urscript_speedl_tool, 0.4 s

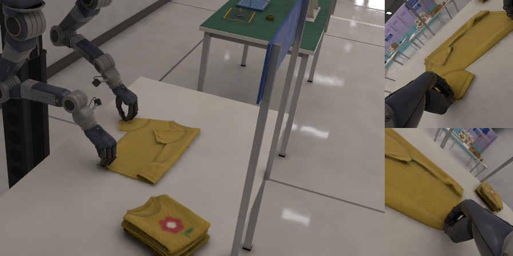R -201 1036 1509, 0 100 0, 92 0 -39, 0, tips 16 42 122, 20 57 124, 4 57 124, -13 55 122, -27 57 109. L -165 1037 1824, 0 100 0, -92 0 39, 0, tips 16 -45 121, 21 -55 123, 4 -57 123, -13 -54 122, -27 -56 110. Base. Camera 1051, 5 50 86, 99 -11 0

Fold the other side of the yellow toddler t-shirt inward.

speedl(in_tool([0.000, 0.001, -0.007, 0.00, 0.00, 0.00]), a=5) # right
rq_move(255) # right
set_thumb([0.000, 0.018, -0.008]) # right
set_index([0.001, -0.014, -0.003]) # right
set_middle([0.000, -0.009, -0.002]) # right
set_ring([0.000, -0.005, 0.000]) # right
set_little([0.000, -0.002, 0.000]) # right
speedl(in_tool([0.000, -0.004, -0.020, 0.00, 0.00, 0.00]), a=5) # left
rq_move(255) # left
set_thumb([0.002, -0.015, -0.005]) # left
set_index([-0.002, 0.007, -0.001]) # left
set_middle([0.000, 0.006, 0.000]) # left
set_ring([0.000, 0.000, 0.000]) # left
set_little([0.000, 0.000, 0.000]) # left
set_base([0.000, 0.000, 0.000])
